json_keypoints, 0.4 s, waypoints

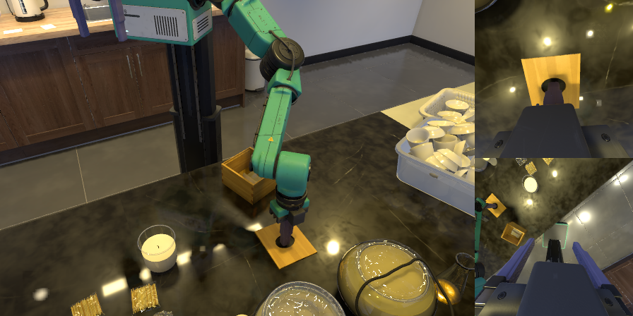R 387 53 467, 0 0 -100, 0 -100 0, 80. L 425 478 12, 0 1 -100, 69 -72 0, 0. Camera 951 527 673, -75 -25 -62, -31 95 0
{"right": {"points": [387.3, 53.5, 586.9, 387.0, 103.4, 466.9, 387.1, 3.4, 466.9]}, "left": {"points": [424.6, 476.9, 132.1, 431.7, 470.7, 12.0, 417.9, 485.2, 12.1]}}

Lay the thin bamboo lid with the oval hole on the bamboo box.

{"right": {"points": [386.6, 53.9, 587.0, 386.5, 103.9, 467.0, 386.6, 3.9, 467.0]}, "left": {"points": [424.0, 477.0, 128.8, 442.5, 458.1, 8.7, 405.3, 497.2, 9.0]}}
